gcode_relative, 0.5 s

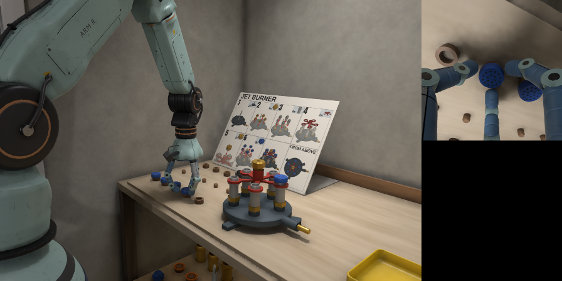R 417 169 36, -1 0 -100, 11 99 0, 38, tips 0 -27 146, 23 13 146, -24 14 146. Camera -91 -538 379, 63 74 -23, 76 -65 0

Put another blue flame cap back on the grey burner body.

G91 G1 X0.1 Y0.1 Z-3.5 A0.0 B0.0 C0.0 S27.1
M100 (thumb) 0.0 4.8 0.2
M100 (index) -4.7 -2.4 0.3
M100 (middle) 4.0 -2.2 0.3
